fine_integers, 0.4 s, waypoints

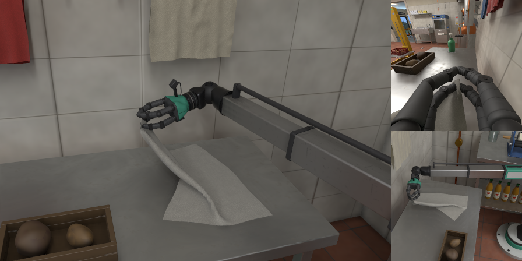R 971 509 861, -20 96 -21, 98 21 0, 0, tips 18 -3 147, 18 6 149, -18 5 147, -18 -7 145. Camera -31 702 1350, 84 -31 -46, -32 -95 5
97087,50895,86135,-11919,-14689,-9586,0,1842,-259,14707,1842,644,14850,-1842,524,14670,-1842,-696,14483

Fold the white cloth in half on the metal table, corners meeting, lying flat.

96771,52504,86239,-11922,-14672,-9612,0,1842,2628,12775,1842,-3654,11651,-1842,-3229,11948,-1842,2791,12171
